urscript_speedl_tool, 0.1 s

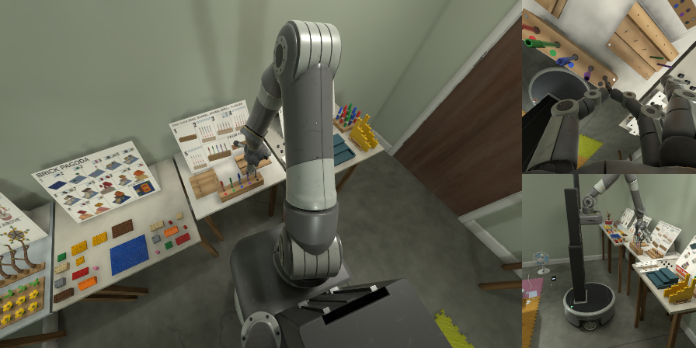R -28 822 563, -1 99 12, 47 -10 88, 1, tips 0 -12 176, 30 95 176, 0 12 177, -30 95 177. Base. Head -20 58. Camera 1768, 0 85 53, 100 0 0

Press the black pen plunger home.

speedl(in_tool([0.000, 0.000, 0.000, 0.00, 0.00, 0.00]), a=5)
rq_move(255)
set_thumb([0.000, -0.040, 0.015])
set_index([0.000, 0.000, 0.000])
set_middle([0.000, 0.060, 0.020])
set_ring([0.000, 0.000, 0.000])
set_base([0.000, 0.000, 0.00])
set_head([0.00, 0.00])
